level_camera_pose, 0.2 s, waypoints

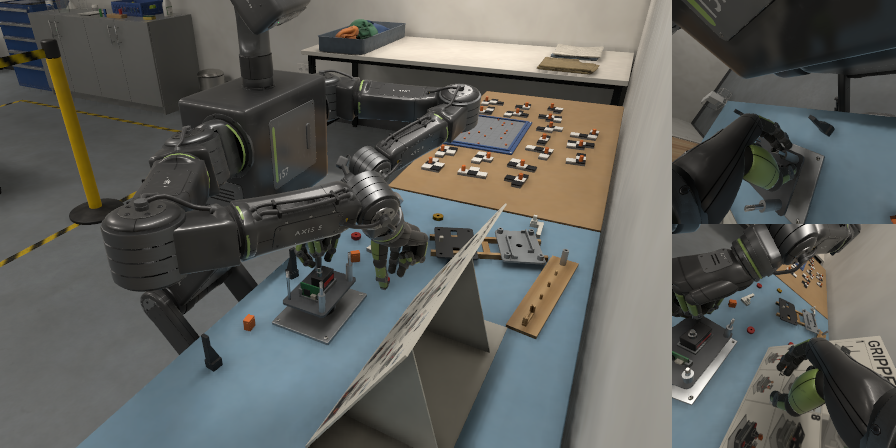R 86 515 720, 0 100 0, 54 0 84, 31, tips 15 24 125, 24 70 125, 6 69 125, -10 40 66, -21 39 59. L -46 587 885, -1 100 -2, 93 2 36, 22, tips 15 -28 124, 24 -65 125, 6 -66 125, -10 -41 59, -22 -41 54. Base. Camera 673, -1 50 87, 100 2 0
R521629430500600500554500584031t500500500i500500500m500500500r500500500l500500500 L489647471499600498593502536022t500500500i500500500m500500500r500500500l500500500 B500500500

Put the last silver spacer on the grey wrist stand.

L489646471499600498593502536022t500501500i499500500r500501504l501501503
